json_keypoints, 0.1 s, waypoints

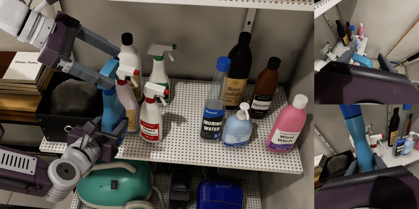R 542 129 259, 20 90 -37, 98 -22 0, 50. L 556 123 455, 79 11 -60, 6 -99 -9, 85. Camera 710 -384 913, -7 66 -75, 99 10 0
{"right": {"points": [517.6, 20.3, 303.3, 508.3, 136.5, 258.6, 576.1, 121.2, 258.5]}, "left": {"points": [461.1, 110.8, 526.9, 559.2, 71.3, 449.7, 552.8, 175.6, 459.5]}}

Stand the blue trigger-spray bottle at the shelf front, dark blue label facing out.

{"right": {"points": [503.9, 23.4, 304.4, 513.9, 138.3, 259.6, 570.1, 117.8, 259.6]}, "left": {"points": [459.4, 93.1, 531.7, 561.3, 70.0, 453.3, 538.4, 170.0, 461.8]}}
